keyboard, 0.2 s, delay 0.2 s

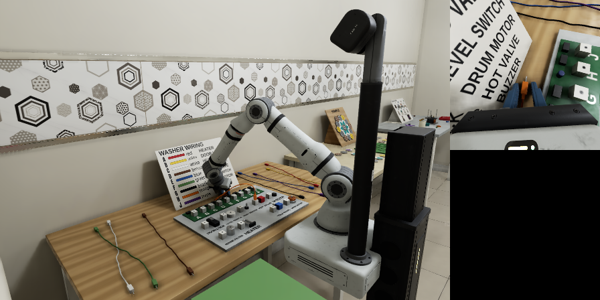R -18 579 1382, 27 76 59, 91 0 -41, 26. Base. Camera 1415, -1 25 97, 100 3 0

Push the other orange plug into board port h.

> x26
